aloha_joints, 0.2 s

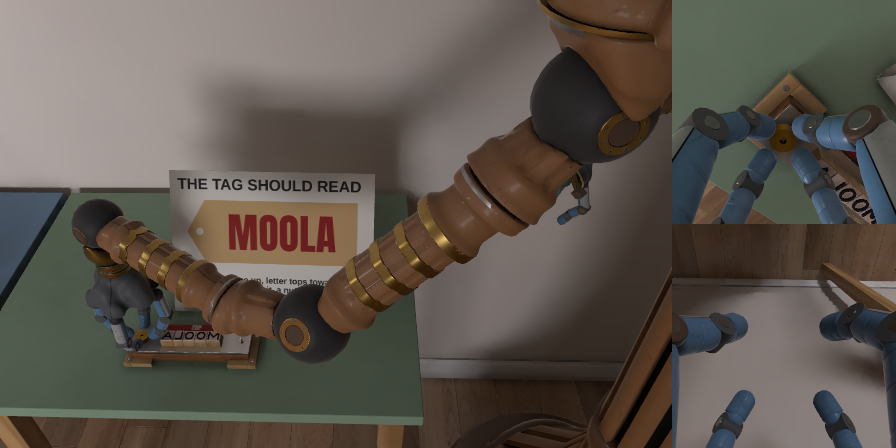R joints 86 54 -134 142 28 -91 59, 366 -209 99, 16 2 -99, 98 13 16, 90, tips 0 -55 179, 54 0 179, 0 55 179, -54 0 179. L joints 63 41 -47 68 29 -97 120, 638 662 57, 0 0 -100, 76 -65 0, 28, tips 0 24 178, 24 0 179, 0 -24 179, -23 0 179. Torso joints 522. Base. Camera -194 789 973, 61 -45 -66, -61 -79 -3
[1.095, 0.709, -0.826, 1.180, 0.507, -1.686, 2.095, 0.14, 0.000, 0.024, 0.178, 0.024, 0.000, 0.179, 0.000, -0.024, 0.179, -0.023, 0.000, 0.179, 1.509, 0.951, -2.335, 2.476, 0.487, -1.597, 1.027, 0.46, 0.000, -0.055, 0.179, 0.054, 0.000, 0.179, 0.000, 0.055, 0.179, -0.054, 0.000, 0.179, 0.522, 0.000, 0.000, 0.000]

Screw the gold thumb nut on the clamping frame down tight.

[1.059, 0.688, -0.759, 1.172, 0.452, -1.696, 2.453, 0.14, 0.000, 0.024, 0.178, 0.023, 0.000, 0.179, 0.000, -0.024, 0.179, -0.023, 0.000, 0.179, 1.510, 0.951, -2.335, 2.476, 0.487, -1.597, 1.028, 0.46, 0.000, -0.055, 0.179, 0.055, 0.000, 0.179, 0.000, 0.055, 0.179, -0.055, 0.000, 0.179, 0.522, 0.000, 0.000, 0.000]
